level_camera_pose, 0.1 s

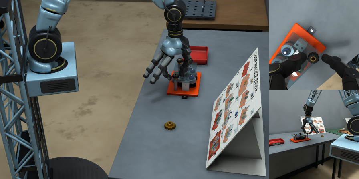R 135 854 1595, 0 100 0, -90 0 -43, 36, tips 0 -31 176, 30 124 157, 0 28 178, -30 124 157. Camera 949, -2 50 86, 100 5 0
R534714649500600500410500457036t500500500i500500500m500500500r500500500

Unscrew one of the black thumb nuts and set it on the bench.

R534714649500600500400500497036t500499500i500501499
